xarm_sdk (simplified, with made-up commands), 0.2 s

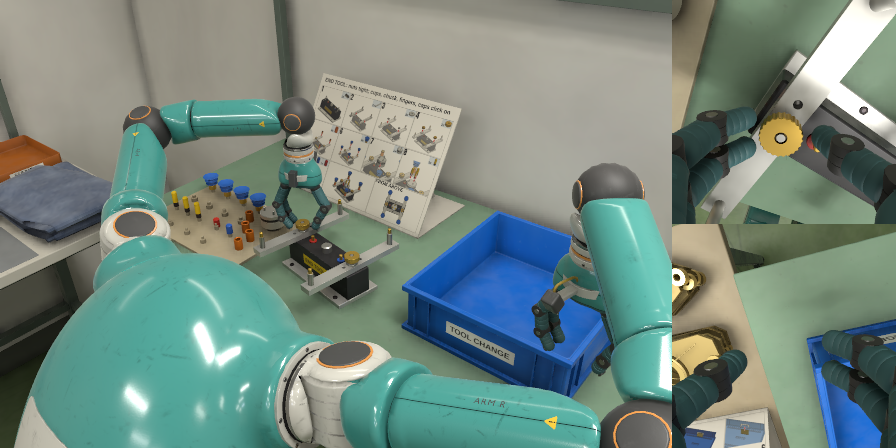R 368 -380 183, 0 0 -100, 15 99 0, 51, tips 0 -34 145, 12 34 147, -12 34 147. L 465 254 91, -1 1 -100, 40 -92 -1, 37, tips 0 28 146, 12 -27 147, -12 -27 147. Camera -286 -602 774, 60 61 -52, 69 -72 -4
right.set_servo_cartesian([368.2, -379.7, 183.2, -179.8, 0.1, 171.5])
right.set_gripper_position(341)
right.move_thumb(0.0, -34.0, 145.2)
right.move_index(11.5, 33.6, 146.6)
right.move_middle(-11.5, 33.7, 146.5)
left.set_servo_cartesian([465.3, 254.2, 90.8, -179.2, 0.2, 23.5])
left.set_gripper_position(252)
left.move_thumb(0.0, 27.7, 145.5)
left.move_index(11.5, -26.5, 146.8)
left.move_middle(-11.5, -26.8, 146.7)

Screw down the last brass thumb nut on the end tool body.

right.move_thumb(0.0, -34.0, 145.0)
right.move_index(11.5, 33.7, 146.5)
right.move_middle(-11.5, 34.1, 146.4)
left.set_servo_cartesian([465.3, 254.0, 90.9, -179.2, 0.2, 23.5])
left.set_gripper_position(186)
left.move_thumb(0.0, 22.7, 145.5)
left.move_index(11.5, -20.5, 146.8)
left.move_middle(-11.5, -21.8, 146.7)
